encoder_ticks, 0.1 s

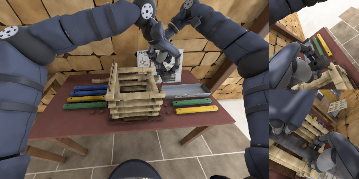R joints 105 30 -83 60 127 -89 -55, 592 -126 345, 0 0 -100, -6 100 0, 29, tips 15 24 124, 24 68 125, 7 68 125, -10 43 56, -22 41 51. L joints 112 9 -85 83 118 -64 -11, 456 -136 348, -1 0 -100, -7 100 0, 32, tips 16 -23 125, 24 -70 125, 7 -70 126, -10 -42 56, -22 -42 50. Torso joints 606. Base. Head -1 45. Camera 132 -1 568, 71 -1 -71, -2 -100 0
3246,2384,1107,2736,3488,1033,1417,29,15,24,124,24,68,125,7,68,125,-10,43,56,-22,41,51,3323,2156,1077,2990,3389,1319,1923,32,16,-23,125,24,-70,125,7,-70,126,-10,-42,56,-22,-42,50,606,0,0,2048,2038,2561

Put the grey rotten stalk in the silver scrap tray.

3246,2385,1107,2736,3488,1033,1417,14,17,47,118,22,57,122,6,56,121,-10,43,56,-21,41,51,3334,2152,1091,2974,3398,1299,1921,39,16,-19,125,24,-74,125,7,-74,126,-10,-43,56,-21,-41,51,606,0,0,2048,2037,2561
